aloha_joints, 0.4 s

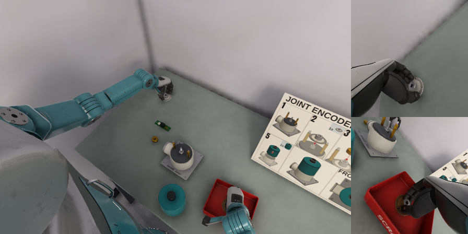R joints 46 36 -82 95 27 -42 39, 435 -99 22, 0 0 -100, 81 59 0, 13, tips 15 31 124, 24 59 125, 7 59 125. L joints 36 29 -14 44 26 -41 10, 567 475 18, 0 0 -100, -94 -33 0, 35, tips 15 -22 124, 24 -72 125, 6 -72 125. Torso joints 450. Base. Camera 189 -201 893, 31 50 -81, 79 -61 -7
[0.632, 0.514, -0.242, 0.773, 0.459, -0.724, 0.181, 0.37, 0.015, -0.022, 0.124, 0.024, -0.072, 0.125, 0.006, -0.072, 0.125, 0.795, 0.624, -1.432, 1.651, 0.464, -0.734, 0.681, 0.13, 0.015, 0.031, 0.124, 0.024, 0.059, 0.125, 0.007, 0.059, 0.125, 0.450, 0.000, 0.000, 0.000]

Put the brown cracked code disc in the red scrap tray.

[0.632, 0.513, -0.242, 0.772, 0.459, -0.724, 0.182, 0.26, 0.015, -0.027, 0.124, 0.024, -0.066, 0.125, 0.006, -0.066, 0.125, 0.794, 0.624, -1.432, 1.650, 0.465, -0.733, 0.681, 0.14, 0.015, 0.030, 0.124, 0.024, 0.060, 0.125, 0.007, 0.060, 0.125, 0.450, 0.000, 0.000, 0.000]
